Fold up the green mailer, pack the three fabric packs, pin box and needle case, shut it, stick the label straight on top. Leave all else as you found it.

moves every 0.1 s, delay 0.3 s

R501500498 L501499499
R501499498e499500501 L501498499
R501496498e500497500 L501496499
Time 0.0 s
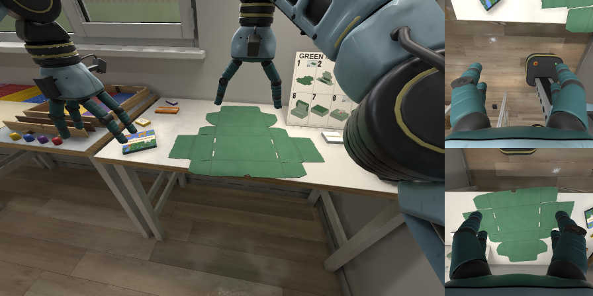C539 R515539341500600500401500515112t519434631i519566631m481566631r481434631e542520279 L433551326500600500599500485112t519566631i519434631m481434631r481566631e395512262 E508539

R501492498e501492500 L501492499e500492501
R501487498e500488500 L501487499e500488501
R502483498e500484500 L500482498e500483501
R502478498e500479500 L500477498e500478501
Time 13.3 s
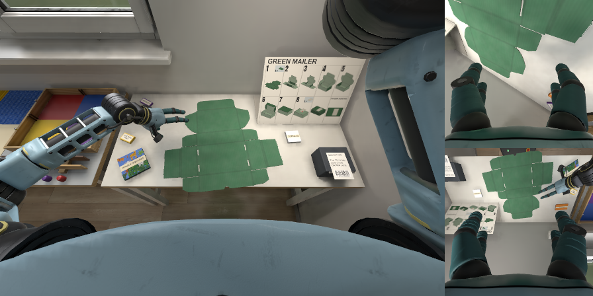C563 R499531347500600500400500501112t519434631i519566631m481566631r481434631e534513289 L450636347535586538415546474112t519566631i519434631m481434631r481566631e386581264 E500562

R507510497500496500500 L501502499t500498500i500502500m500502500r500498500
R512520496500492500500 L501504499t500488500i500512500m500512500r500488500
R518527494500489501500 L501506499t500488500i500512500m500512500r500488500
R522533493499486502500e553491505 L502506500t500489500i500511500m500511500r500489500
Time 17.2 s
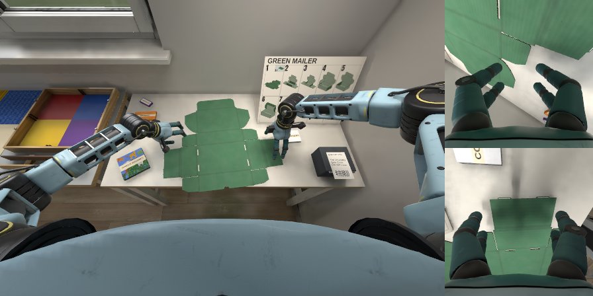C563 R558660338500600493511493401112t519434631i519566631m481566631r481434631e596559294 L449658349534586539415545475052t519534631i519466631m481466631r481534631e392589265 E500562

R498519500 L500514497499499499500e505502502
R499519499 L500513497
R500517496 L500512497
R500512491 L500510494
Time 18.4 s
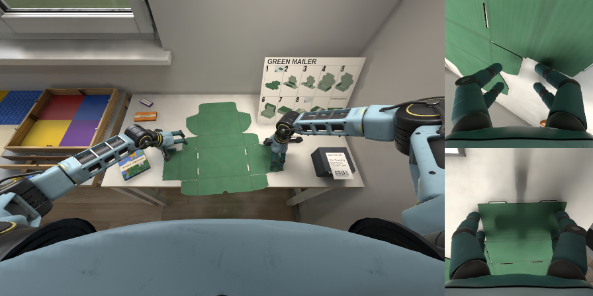C563 R558671327500600494507494400112t519432630i519566631m481566631r481431630e599565291 L450667342535586538414546476050t518532631i519466631m481466631r481534631e391591262 E500562

R501500466498504500500e515505486 L503501476500504500500t501504501
R502501467t500505502r500506503 L503502477500504500500
R501502469498503500500t500504501r500505502 L503502480
R501502473 L502502483499502499500t501505500
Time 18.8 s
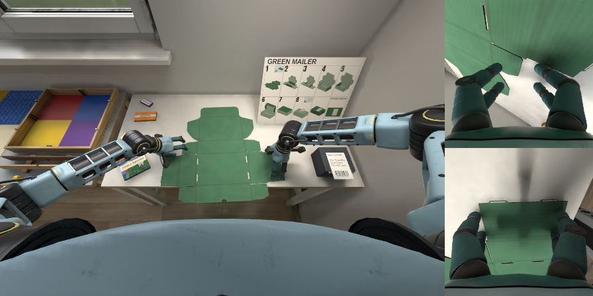C563 R558671317500600494502494400112t519433631i519566631m481566631r481433631e604565286 L451666335537586536413546481050t518532631i519466631m481466631r481534631e388589258 E500562

R502501478 L501501487
R501494486 L501494493499501499500t501506500
R499487493 L502487501500501498500
R490485497499501500500 L503484510500500493500
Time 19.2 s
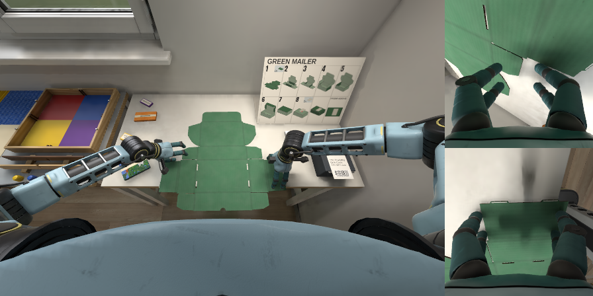C563 R558671308500600494500494400112t519435631i519566631m481566631r481434631e608565283 L452666329538586535413546483050t519533631i519466631m481466631r481534631e387588256 E500562

R480488496500501500500t500498500r500499500 L503486517500499487500t499498500
R465494490501500500500t500497499r500497499 L503490520500499482500t499497500
R453497487502500500500e475508521 L503493521500499479500t499497500
R444498485503500500500r500498499 L504495520500498479500t500498500
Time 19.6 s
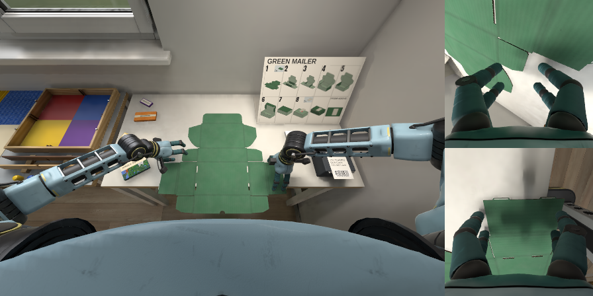C563 R555667306500600494499494400112t519436632i519566631m481566631r481437632e608564283 L452662331544583534416551483055t519537631i519466631m481466631r481534631e385586257 E500562

R441499485503500500500 L504496519500498478500
R438500484503500500500 L504496520501498479500
R438501482 L504495521501498478500
R445501484502500501500e456515517 L505495521501498478500
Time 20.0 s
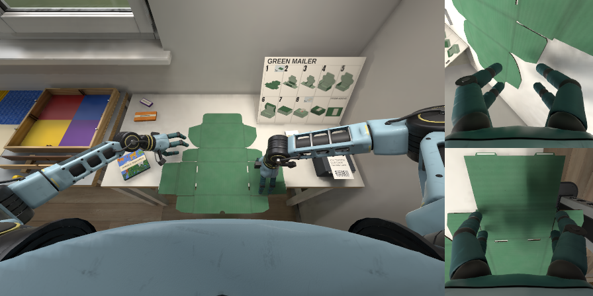C563 R538666302500600496499496400112t519434631i519566631m481566631r481435631e599567290 L455660338562570534431570481052t519534631i519466631m481466631r481534631e388589258 E500562

R457501487502500501500e465511512 L505495520500498479500
R474500491 L504497513501498486500
L503498506501499493500
hold
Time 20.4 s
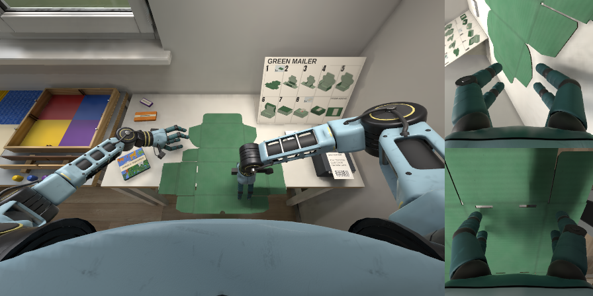C563 R518667297500600499499499400112t519434631i519566631m481566631r481434631e584573296 L456658346578552535452585480052t519534631i519466631m481466631r481534631e396597259 E500562

R501500499
hold
hold
hold
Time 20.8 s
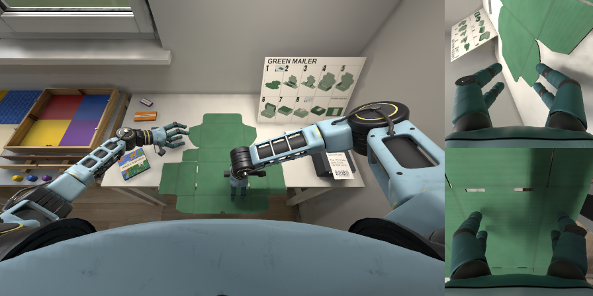C563 R515666296500600499499499400112t519434631i519566631m481566631r481434631e582574297 L457657348581547536458588480052t519534631i519466631m481466631r481534631e398599260 E500562

hold
R501500499
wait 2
R502508499502500500500 L504504500
R503514499504500500500 L507509502
R503515498510500500500 L509513503
R502509498514500500500 L508513502
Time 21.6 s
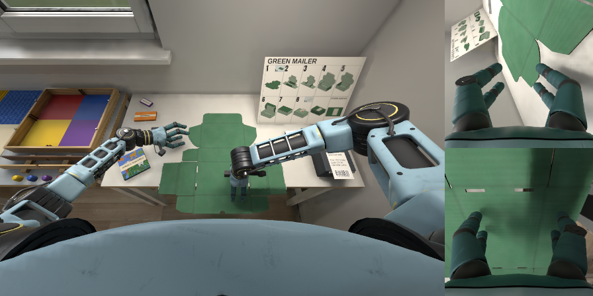C563 R515667296500600500499500400112t519434631i519566631m481566631r481434631e582574297 L457658348580547537458588480052t519534631i519466631m481466631r481534631e399599260 E500562

R501504497512500500500 L506509501
R501502498
L501501500500501501500
hold
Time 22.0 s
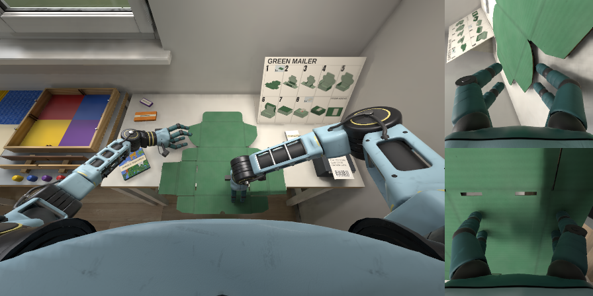C563 R516671296500599512499512401112t519434631i519567631m481567631r481434631e581577296 L460662349581546536458589480052t519534631i519466631m481466631r481534631e402601262 E500562

hold
L501500499500500500500
Ri500499500m500498500r500499500
Ri500498501m500498501
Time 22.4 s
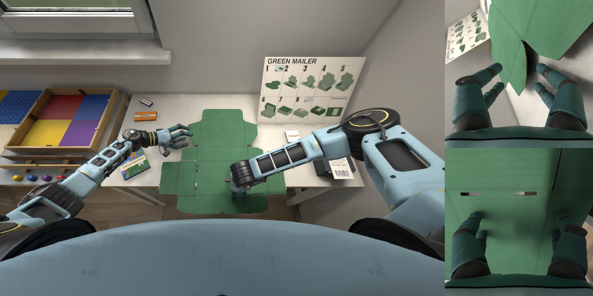C563 R516671296500599514499514401112t519434631i519567631m481567631r481434631e581577296 L460663349581547536457588481052t519534631i519466631m481466631r481534631e403601263 E500562

L506499501
L517500506
L526500510
L530500513501501500500
Rt500501501 L525495509506505500500
Rr500501500 L516490501513512500500
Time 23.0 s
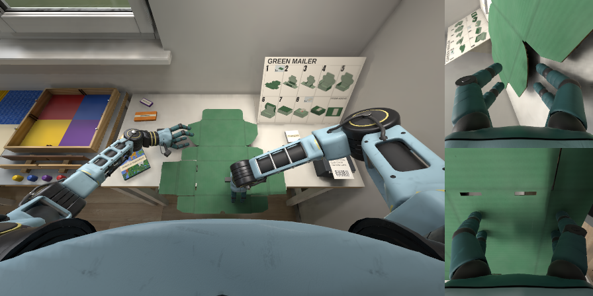C562 R516671296500599514499514401112t519434631i519566631m481566631r481433631e581577296 L463663350581547536457588481052t519534631i519466631m481466631r481534631e405602265 E500562

R501502500499500500500 L508483493519519500500
R501502500497499500500 L504479488523523499500
R502502501494499500500 L502476485524524499500
R501503501493500500500 L501476482525524501500
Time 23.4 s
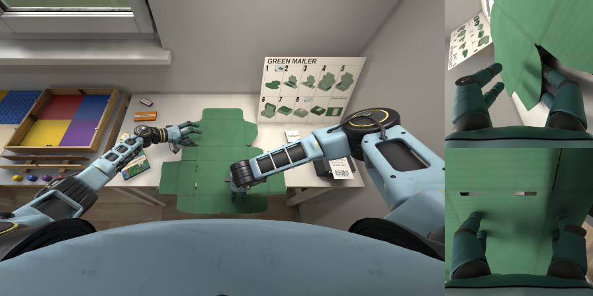C563 R516671296500599514499514401112t519434631i519566631m481566631r481434631e581577296 L470661353584544533456590492052t519534631i519466631m481466631r481534631e409603268 E500562

R501503501492500500500 L501477479525524504500
R501504501491500500500 L501479477525523506500
R501505501492500500500 L501482475525523508500t500498500i500502500m500502500r500498500
L501483475525522508500t500495499i500508499m500508499r500492499
